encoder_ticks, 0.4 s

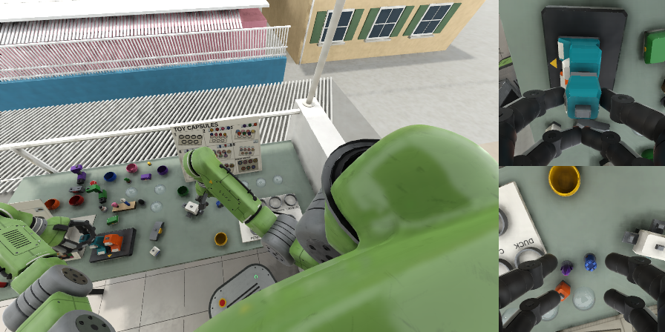R joints -17 -29 73 68 121 147 89, 421 -90 185, 0 0 -100, 65 76 0, 40, tips 19 -28 146, 18 28 146, -18 28 146, -18 -28 146. L joints 25 36 16 46 139 140 -98, 562 367 144, -11 -27 -96, 93 -38 1, 23, tips 18 19 146, 18 -20 146, -18 -5 142, -18 5 142. Torso joints 833. Base. Camera 94 -38 849, 48 -32 -82, -55 -84 0
1851,1713,2879,2827,3426,3717,3055,40,19,-28,146,18,28,146,-18,28,146,-18,-28,146,2333,2453,2228,2566,3624,3637,929,23,18,19,146,18,-20,146,-18,-5,142,-18,5,142,833,0,0,2048

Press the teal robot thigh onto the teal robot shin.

1851,1713,2879,2826,3426,3717,3055,40,19,-28,146,18,28,146,-18,28,146,-18,-28,146,2328,2474,2201,2549,3638,3608,947,8,18,-10,132,18,20,125,-18,18,127,-18,-18,127,833,0,0,2048
